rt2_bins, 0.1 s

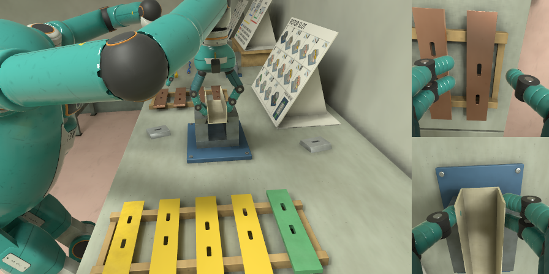R 506 -216 133, 1 3 -100, -98 22 0, 40, tips 0 -29 145, 12 29 146, -12 29 146. L 423 222 92, 0 0 -100, -97 23 0, 53, tips 0 35 146, 12 -34 147, -12 -34 147. Base. Camera 303 -913 401, 22 88 -43, 96 -26 -5

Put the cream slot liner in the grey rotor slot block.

0 128 128 126 128 128 128 204 128 128 128 128 128 128 128 128 128 128 128 128 128 128 128 148 128 128 128 128 128 128 128 128 128 128 128 128
